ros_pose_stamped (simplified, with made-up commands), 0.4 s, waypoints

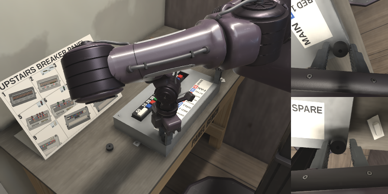R 263 -222 899, -1 0 -100, 17 -98 0, 36. L 267 196 902, 0 -1 -100, -87 49 -1, 36. Base. Camera -24 693 1572, 45 -61 -65, -81 -59 -1
right_pose: {position: {x: 0.2628, y: -0.2222, z: 0.8994}, orientation: {x: -0.996, y: -0.087, z: 0.003, w: 0.000}}
right_gripper: {position: 0.0357}
left_pose: {position: {x: 0.2671, y: 0.1957, z: 0.9022}, orientation: {x: -0.506, y: 0.863, z: -0.004, w: 0.000}}
left_gripper: {position: 0.0356}
base: {forward: 0.0000, left: 0.0000, turn_left: 0.000}

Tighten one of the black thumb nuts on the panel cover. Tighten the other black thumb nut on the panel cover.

right_pose: {position: {x: 0.2632, y: -0.2216, z: 0.8998}, orientation: {x: -0.847, y: -0.532, z: 0.003, w: 0.000}}
left_pose: {position: {x: 0.2671, y: 0.1957, z: 0.9022}, orientation: {x: -0.846, y: 0.534, z: -0.003, w: 0.002}}
base: {forward: 0.0007, left: -0.0005, turn_left: 0.000}
